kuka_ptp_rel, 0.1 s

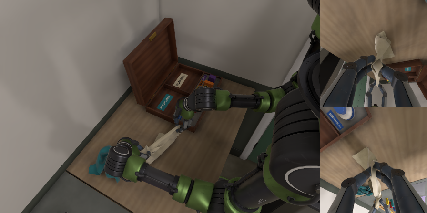R joints -33 -15 115 -28 -67 -115, 406 -40 146, 10 23 -97, -92 39 0, 0, tips 0 -5 147, 12 5 148, -12 6 148. L joints 8 1 95 45 -78 152, 471 138 144, -25 -44 -86, 87 -49 0, 0, tips 0 8 147, 12 -5 148, -12 -5 148. Torso joints 791. Base. Camera 190 446 983, 33 -52 -79, -87 -50 -3

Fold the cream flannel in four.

R: PTP_REL {A1 -1.06, A2 -0.23, A3 -0.49, A4 -0.66, A5 -0.31, A6 0.98}
L: PTP_REL {A1 0.10, A2 -0.88, A3 0.41, A4 -0.47, A5 0.40, A6 -0.38}
